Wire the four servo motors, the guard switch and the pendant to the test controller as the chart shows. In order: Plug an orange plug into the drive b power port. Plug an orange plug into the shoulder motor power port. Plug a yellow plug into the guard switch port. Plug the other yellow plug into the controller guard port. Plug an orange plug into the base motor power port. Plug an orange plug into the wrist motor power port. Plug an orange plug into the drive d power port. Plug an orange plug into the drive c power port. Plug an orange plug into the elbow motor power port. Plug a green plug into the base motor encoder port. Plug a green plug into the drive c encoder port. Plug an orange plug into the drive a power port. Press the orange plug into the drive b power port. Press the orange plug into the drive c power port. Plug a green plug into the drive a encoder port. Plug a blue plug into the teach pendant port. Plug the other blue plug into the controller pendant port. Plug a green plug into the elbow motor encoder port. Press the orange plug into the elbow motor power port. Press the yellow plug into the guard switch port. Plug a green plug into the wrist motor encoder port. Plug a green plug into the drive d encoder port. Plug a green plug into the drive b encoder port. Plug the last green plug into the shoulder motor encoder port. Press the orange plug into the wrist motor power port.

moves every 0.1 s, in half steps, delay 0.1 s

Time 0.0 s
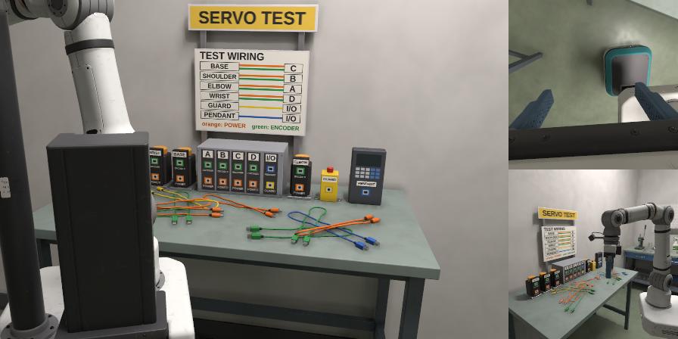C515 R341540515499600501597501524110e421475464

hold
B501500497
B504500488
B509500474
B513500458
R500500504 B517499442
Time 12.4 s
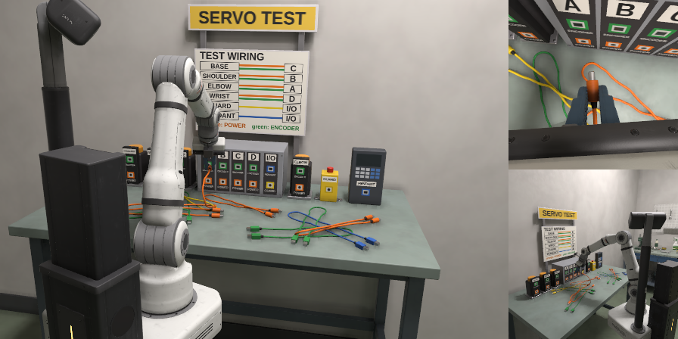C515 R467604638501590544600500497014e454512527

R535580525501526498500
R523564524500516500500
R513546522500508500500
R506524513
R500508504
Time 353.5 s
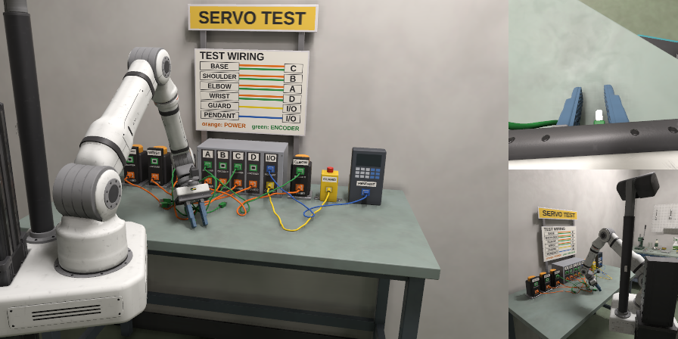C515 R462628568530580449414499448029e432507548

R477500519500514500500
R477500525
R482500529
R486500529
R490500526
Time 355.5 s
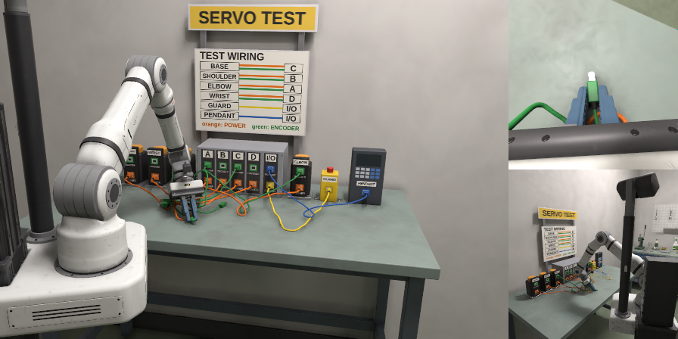C515 R455628578526580446410499456013e429512553

hold
R502496494
R506488485
R510482474
R515480463
R511482451
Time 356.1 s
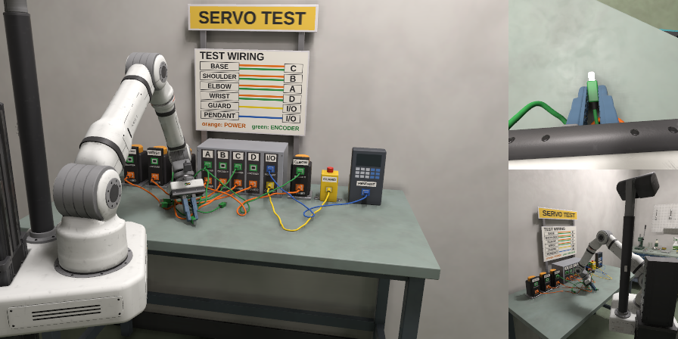C515 R456626575526580446410499456013e430508550

R503486443
R496490440
R492492441
R492492441
R494492446
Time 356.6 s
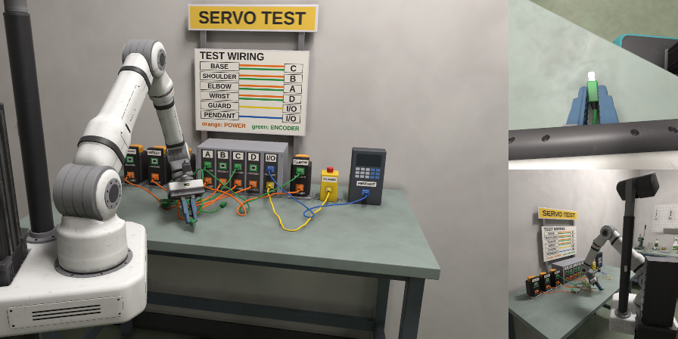C515 R456623562526581447410500456013e430501544

R495494459
R494496467
R496498479
hold
hold
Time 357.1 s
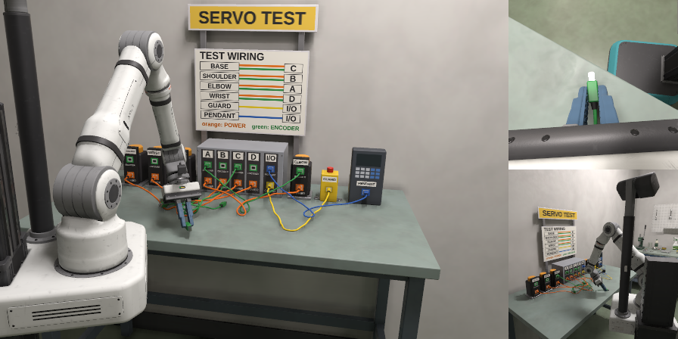C515 R455622552526580447410500456013e430496539

hold
hold
R490484504500498500500
R478466511500494500500
R465446516500484500500
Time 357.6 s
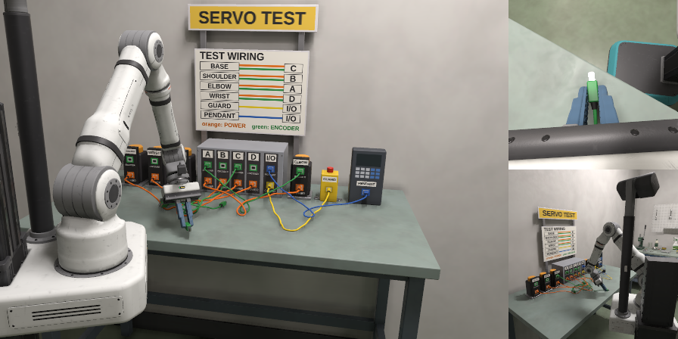C515 R454621552526580446410499456013e429496539

R459438520500472500500
R455432525500458500500
R452432528500448500500
R454440529500440500500
R453450531500436500500
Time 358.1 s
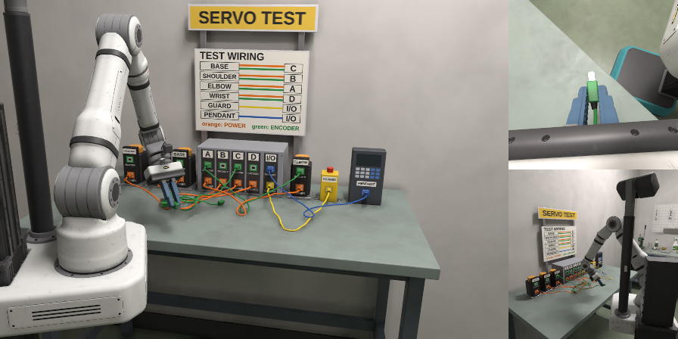C515 R443604559543580459431500428013e415485526

R455462531500436500500
R454468533500436500500
R456474534500436500500
R455476536500436500500
R456476534500436500500
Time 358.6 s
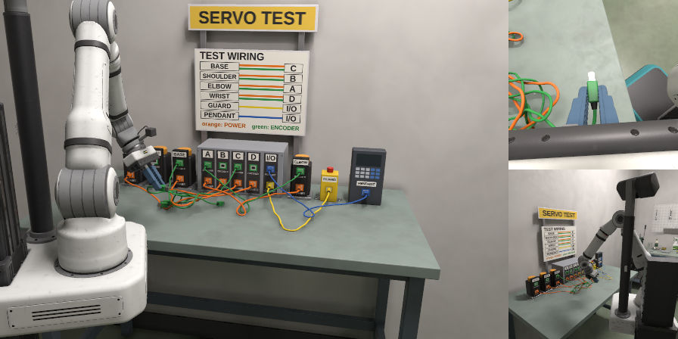C515 R434595567558580485476500403013e407480517

R456476534500436500500
R457476532500436500500
R456478534499436502500
R457478537499436502500
R459480537502436501500
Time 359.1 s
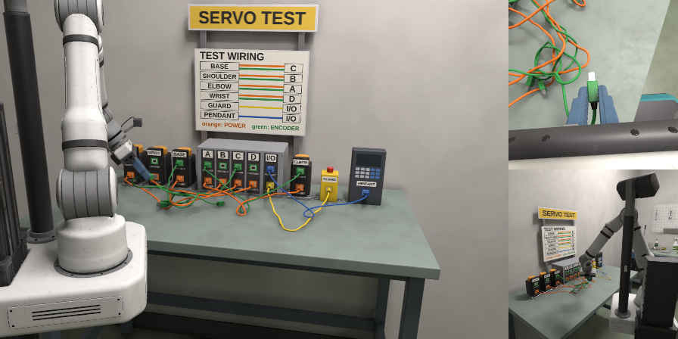C515 R422589577557580519532499405013e404475507

R459482542502436501500
R461486549500436500500
R463492559500436500500
R464498568499436502500
R463502576499440502500
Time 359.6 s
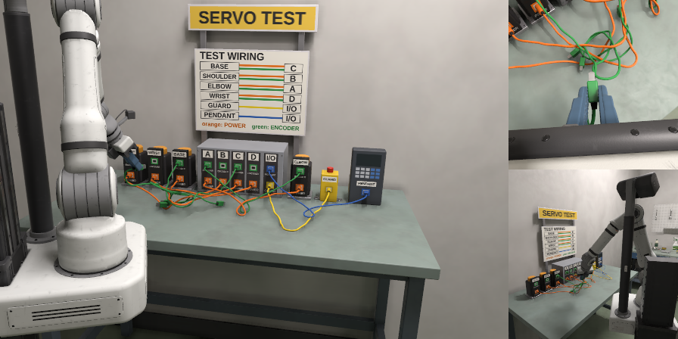C515 R410585592535580549582499443013e406473502

R463504582502446501500
R461506586502460501500
R462506584502474501500
R463504576500486500500
R467504566
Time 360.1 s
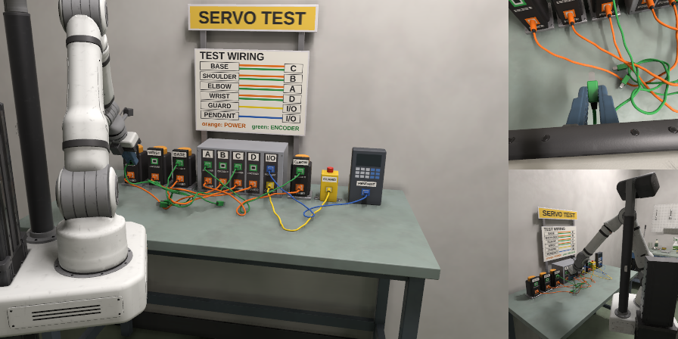C515 R401587611515580558597499475013e405477511

R475502552
R482502540
R491500522
hold
hold
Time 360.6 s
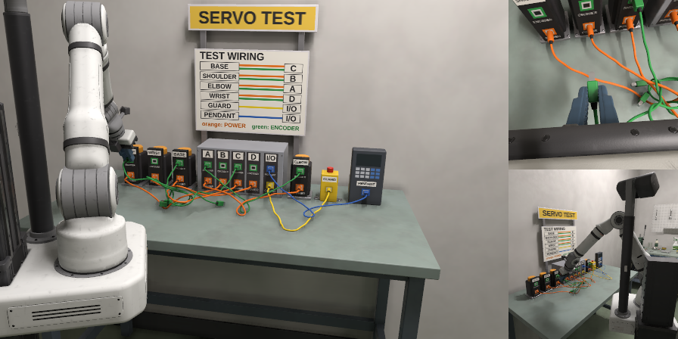C515 R395588624514580558597499478013e402482520

hold
hold
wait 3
R504492517500500496500
R510484534498500488500
R515486549493498469500
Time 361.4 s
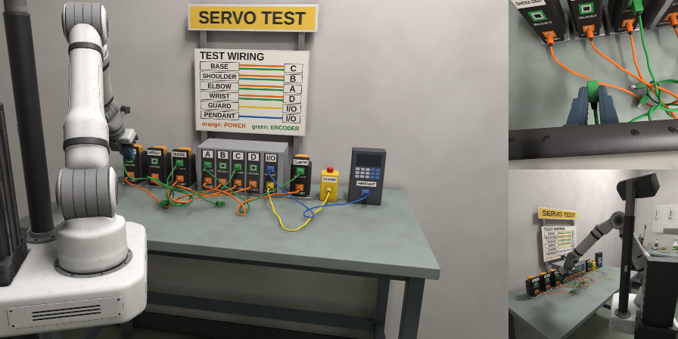C515 R395587626516580558597497478013e402482521

R517494554489498448500
R517504554486498434500
R516512552486496428500
R514518546485496425500
R513522544486496423500
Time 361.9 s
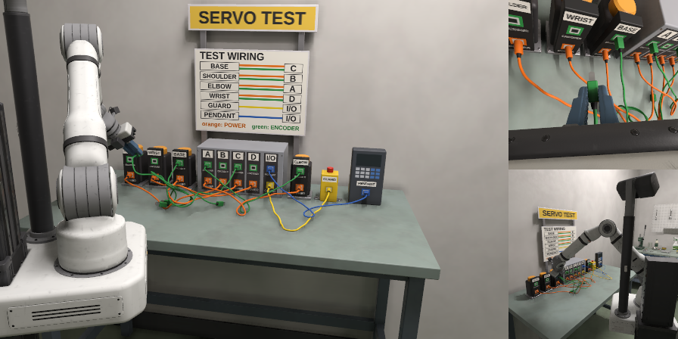C515 R399588640556566549581443484013e391497538

R511528541486494423500
R510530541486494423500
R510532541488494424500
R507534542489494426500
R509534542488494433500
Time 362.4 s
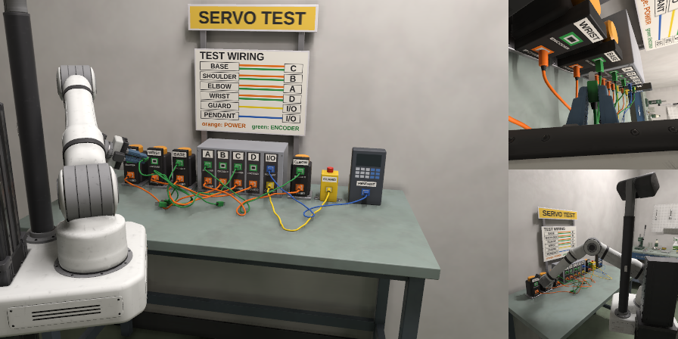C515 R400596650584529546535406496013e381519552

R509530542490494444500
R510526541495496464500
R507518535497498481500
R504510521499498493500
hold
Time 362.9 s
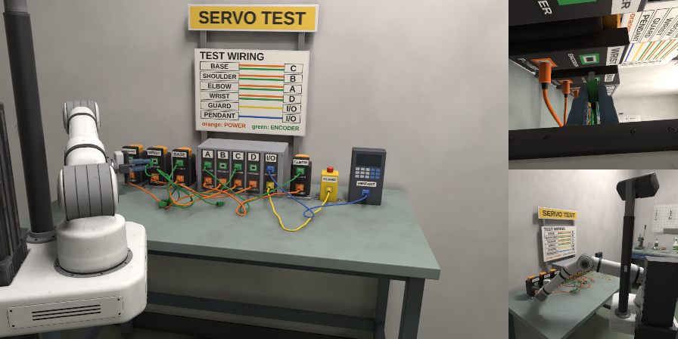C515 R402603660588501547500400502013e379544562

hold
hold
hold
hold
hold
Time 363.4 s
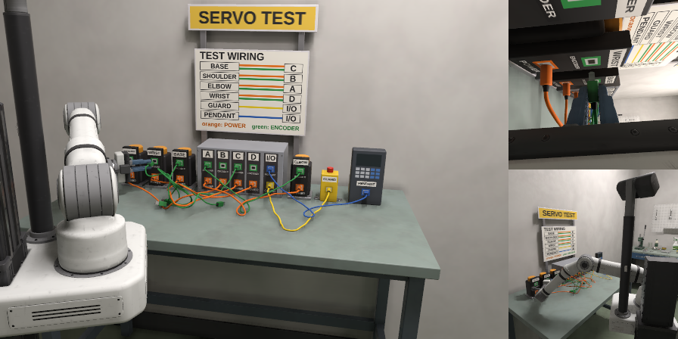C515 R402603660588501548500400502013e379545562

hold
hold
R501500503
R501498509
R502498516
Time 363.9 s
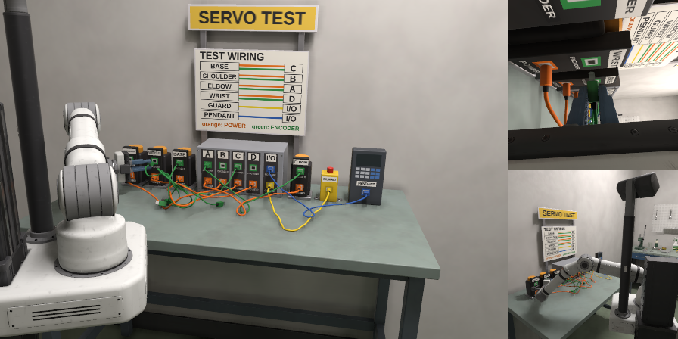C515 R402603660588501548500400502013e379546562

R503500519
R504500517
R503500514
R502500512
R503500514
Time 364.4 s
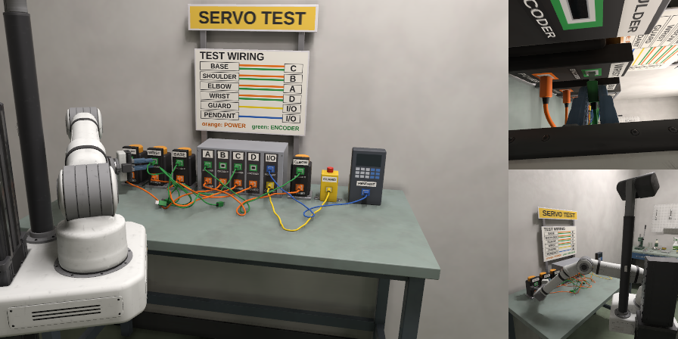C515 R402603664588501548500400502013e380549563

R503500519
R506500524
R507500526
R506500522
hold
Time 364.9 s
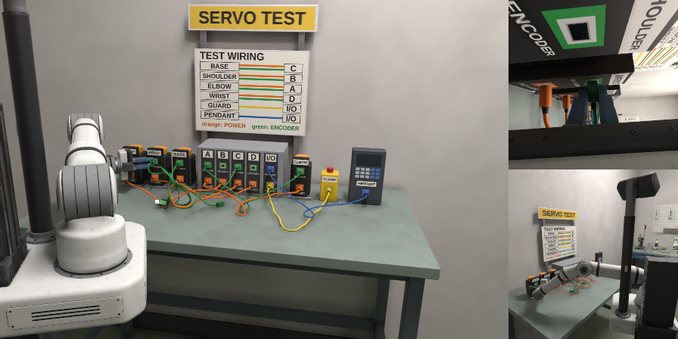C515 R403603667589501546500400502013e380555565

R506500513
R503500508
R504500506
hold
hold
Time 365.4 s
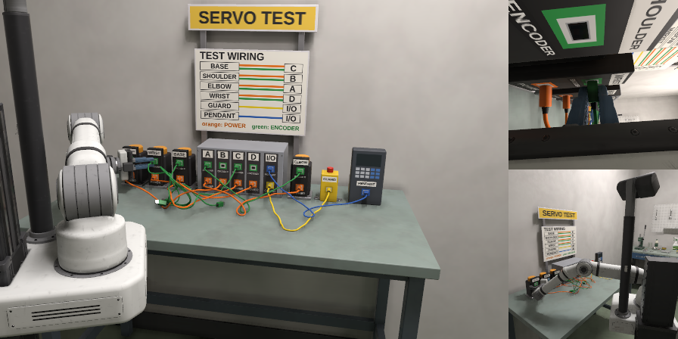C515 R403603667588501547500400502013e380553564

R504500510
R505500515
R506500522
R507500526500496500500
hold
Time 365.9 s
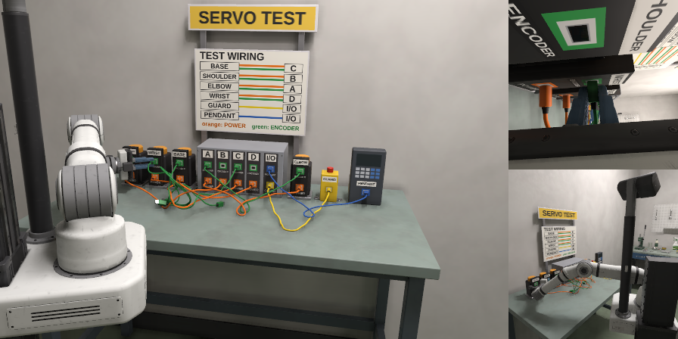C515 R403603667589501545500400502013e380556565

R507500525
R505500515
R505500504
R504500501
hold
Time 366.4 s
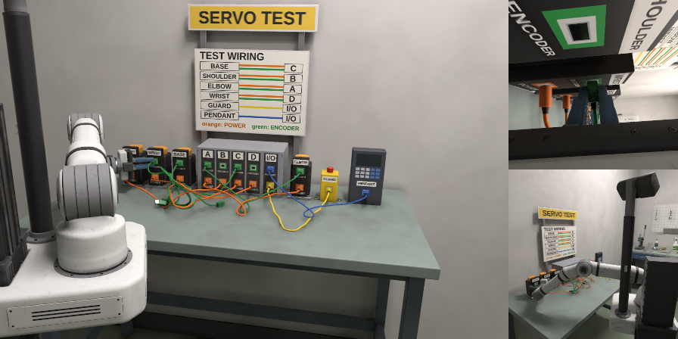C515 R403603667588501548500400502013e380553564

hold
R503500503500500500515
hold
hold
hold
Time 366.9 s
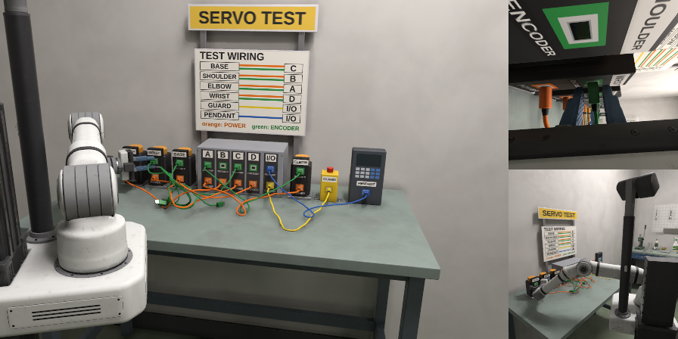C515 R403603668588501548500400502028e380553564

R497498497
R488500493
R477500488
R468500483
R466496478
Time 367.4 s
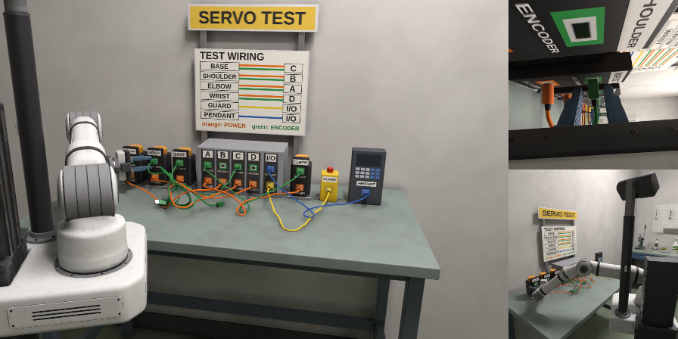C515 R400603666588501548500400502028e379552564

R464484471500502504500
R462468461502506512500
R463450446505516526500
R464440434509526542500
R474436431511532554500
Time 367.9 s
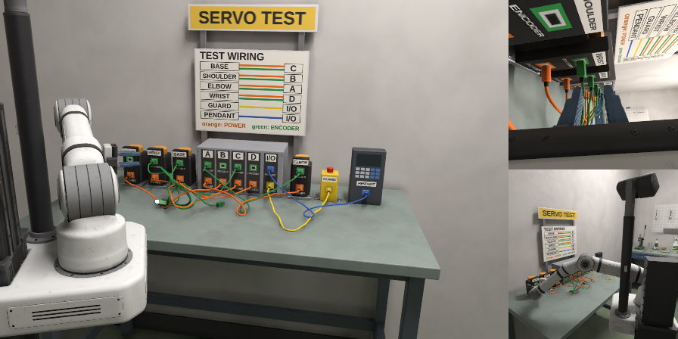C515 R391596656590511542512401499028e374543559

R485438436511534558500
R493446441512536561500
R498450447512534561500
R504458452512534561500
R512464455514532562500
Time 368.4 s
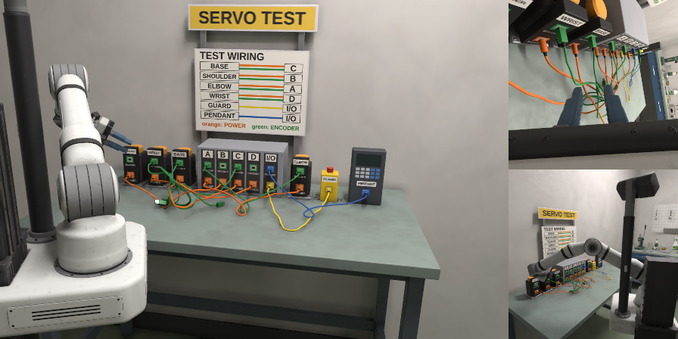C515 R389579640580557518560423477028e379514548

R526476461516530562500
R540484464516530562500
R557492465516528562500
R568496465517526561500
R583498460519522559500
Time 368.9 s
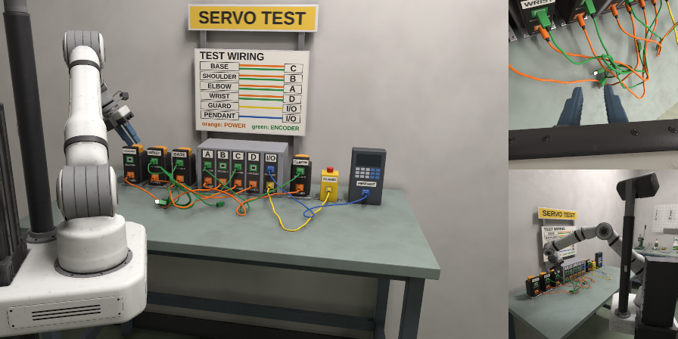C515 R402576630542590513581469451028e398493536

R595498456519520555500
R609498449516516541500
R615500445510508523500
R620504449504504510500
R622510459
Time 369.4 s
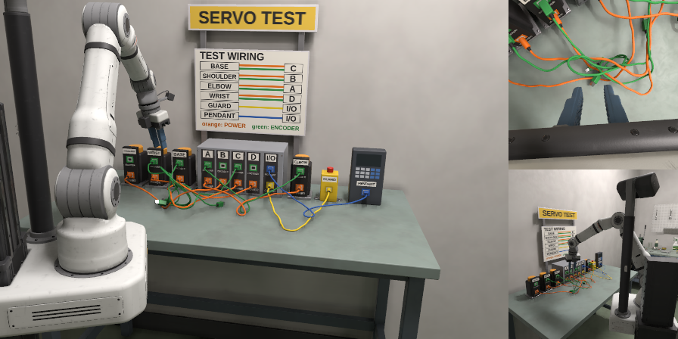C515 R428576618515597521580500440028e414482522

R626520471
R627530478
R629534485
R624536487
R607544491
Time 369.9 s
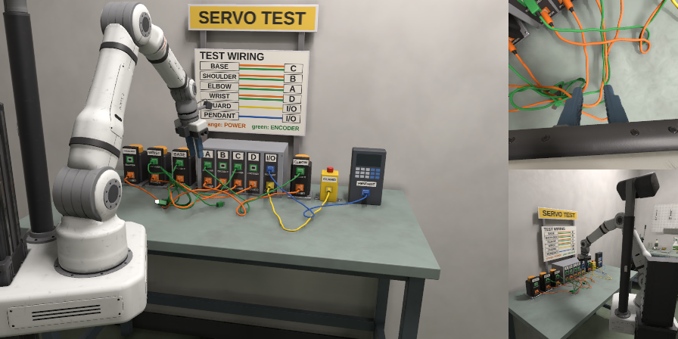C515 R464584611514597521580501440028e429482520

R588552495
R564552496
R545542496
R520524497
R507508499
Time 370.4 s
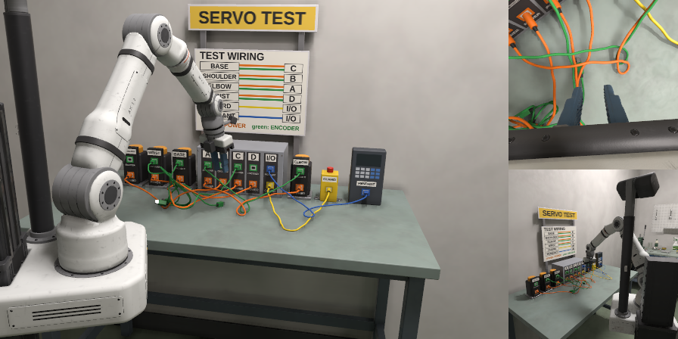C515 R479594610515597520580501440028e437487525

hold
hold
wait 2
R497500501
hold
hold
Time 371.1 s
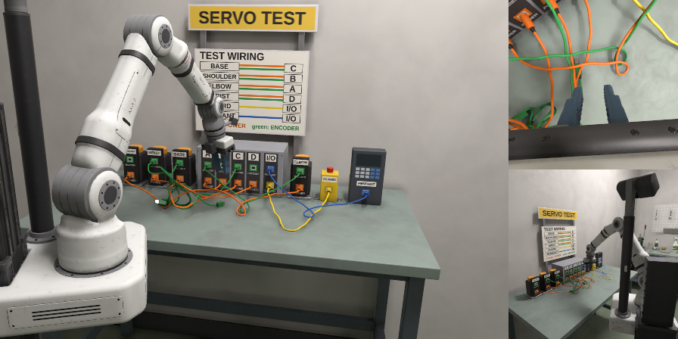C515 R479595610515597521580501439028e438488526

hold
R498510495501498498503
R494524489503498497500
R490540481507494494496
R489550478513492490500
R488556476518490488500
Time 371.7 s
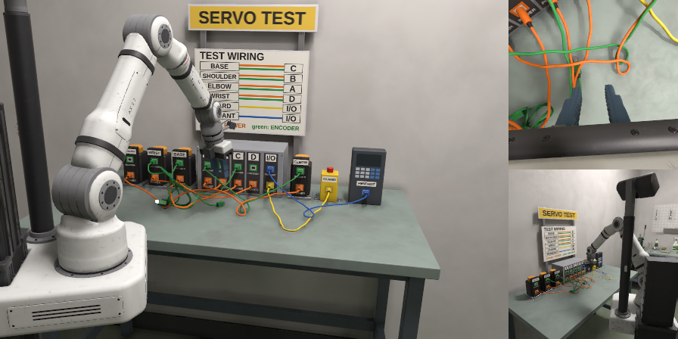C515 R478601608517595524581500442027e437487526

R489558478518490488500
R494562489515492491500
R501564503509494495500
R508566512
R512562518
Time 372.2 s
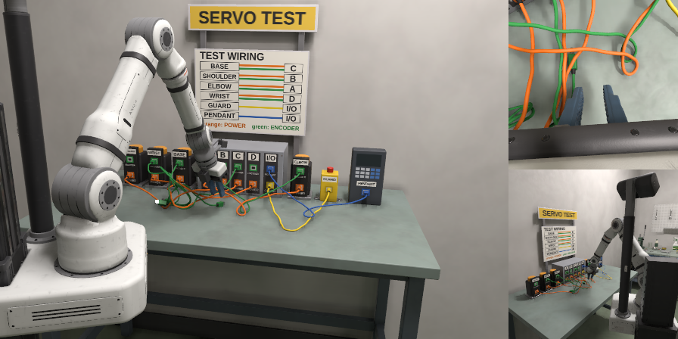C515 R476616605522590537585500448026e440492531

R500554522
R486542529
R472526536
R469518539
R487510542
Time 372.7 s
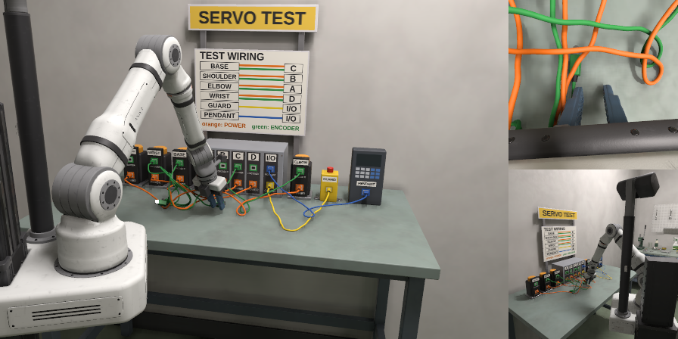C515 R473627612522590537585500448026e439500541

R509506542
R520504536
R517502526
R509500515
hold
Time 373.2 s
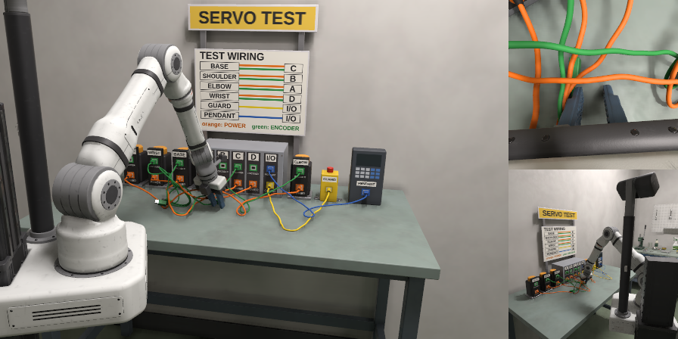C515 R475629621522590536585500448026e441504544

hold
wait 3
R502500501
hold
hold
hold
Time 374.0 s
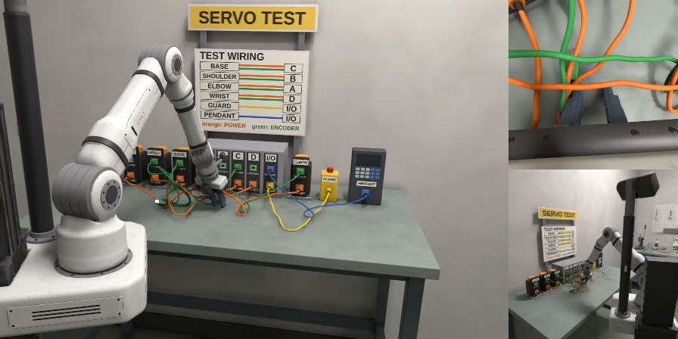C515 R475629621522590537585500448026e441505544

R500488500
R500476500
R499470502
R494472504
R487482510
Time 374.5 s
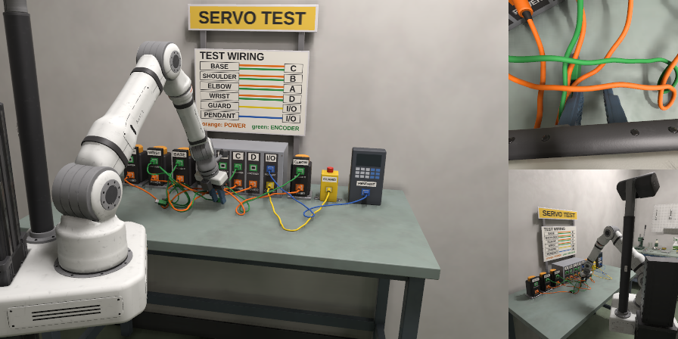C515 R475624622522590537585500448026e440502542

R481490514
R485498509
hold
R498498499
hold
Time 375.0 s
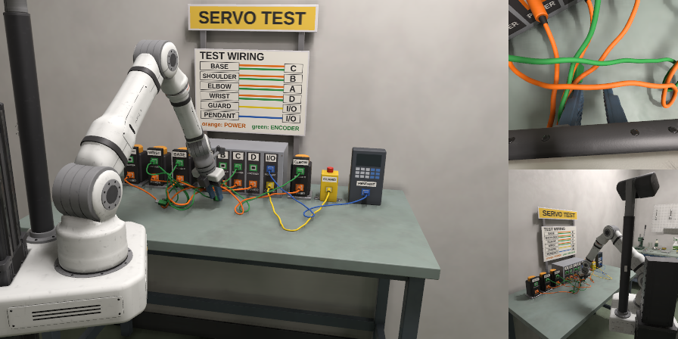C515 R473623624523590537585500448026e438502542

hold
hold
R498498510
R496496520
R488500525
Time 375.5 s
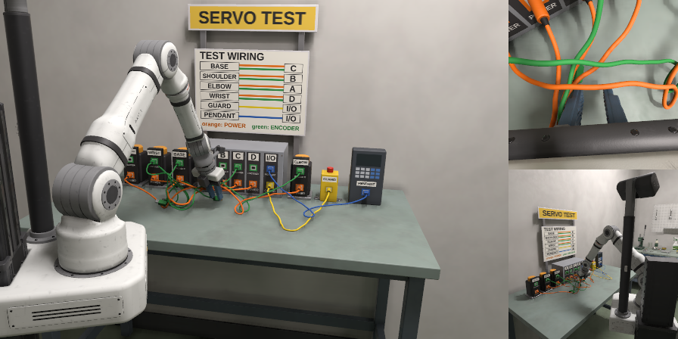C515 R472622626522590537585500448026e438502543

R481504525
R484512517
R494520509
R501524503
R501522503
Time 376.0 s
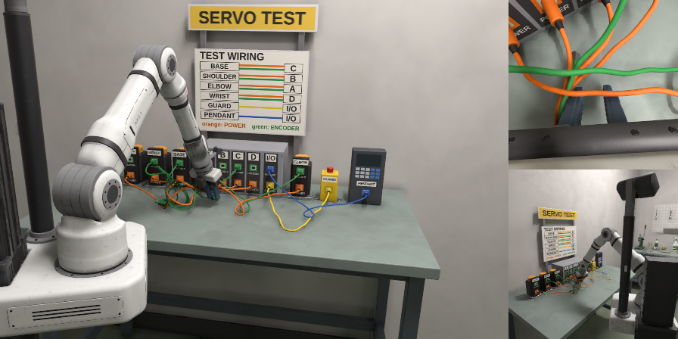C515 R470626629522590537585500448026e437506546

R500516500
hold
hold
hold
hold
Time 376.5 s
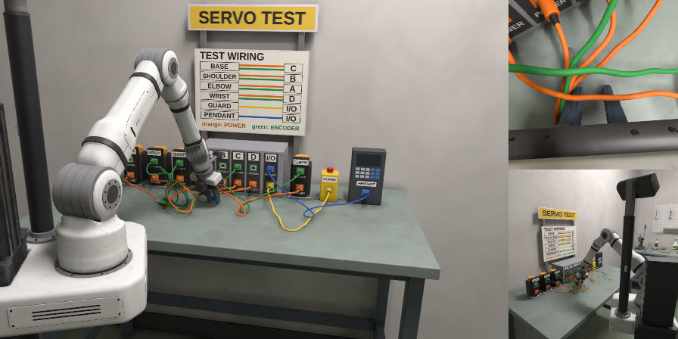C515 R470628629522590537585500448026e437507547

R505498487
R514494471
R522488455495500502500
R527484444491498505500
R528474440488498508500
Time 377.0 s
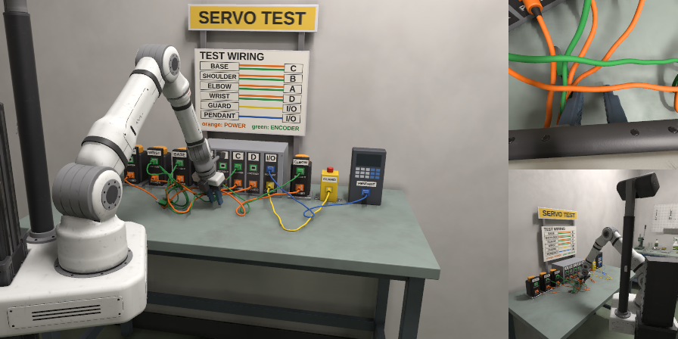C515 R474626621521592534585500448026e440503543

R525464439485498511500
R521454444482496512500
R518450451480496511500
R507440471481496510500
R497430492483498510500
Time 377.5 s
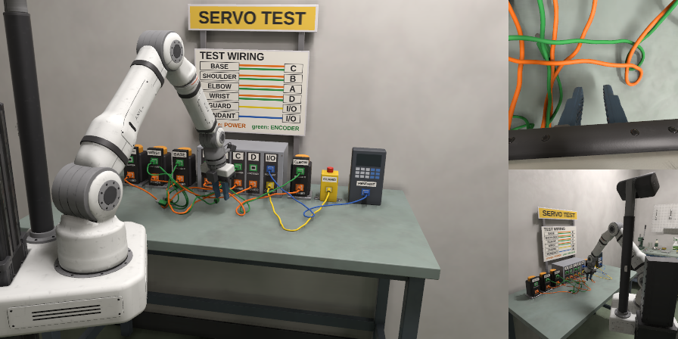C515 R479615609511597521587501451026e443495533

R491430505486498507500
R493438506490498504500
R494452504
R495464502497500501500
R497480503
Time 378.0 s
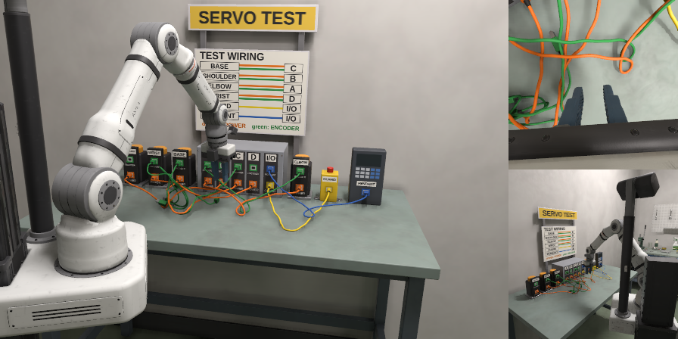C515 R477601610507599514588500452026e440491530

hold
hold
hold
R499514497503502508488
R495528496508506518500
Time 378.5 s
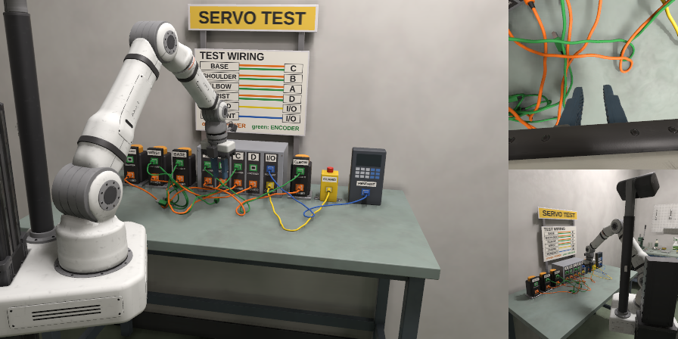C515 R477600610507599514587501451026e440491530

R494538493513512533500
R492538493518514546500
R493538495524514553500
R493538497527514556500
R488540504530514555500
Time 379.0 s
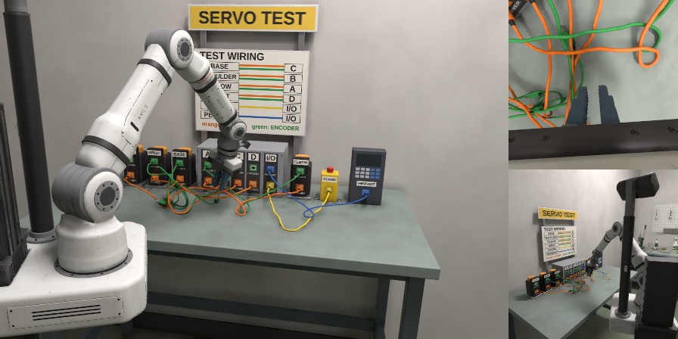C515 R476611608470590531572542446014e453497530

R482542512530512549500
R477542519520508530500
R476540523
R477532519
R483526515502500501500
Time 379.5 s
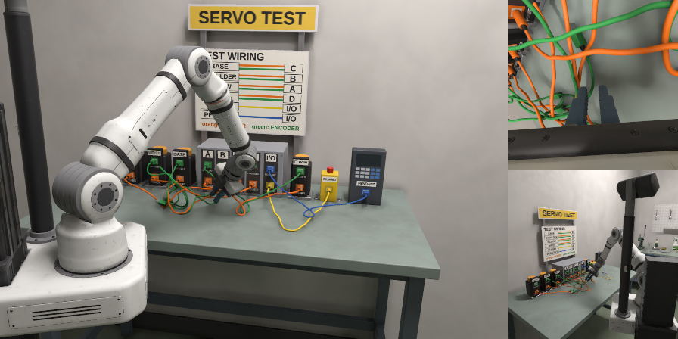C515 R471621612453576545557565449014e460505534

R491514507
hold
hold
hold
R493510506
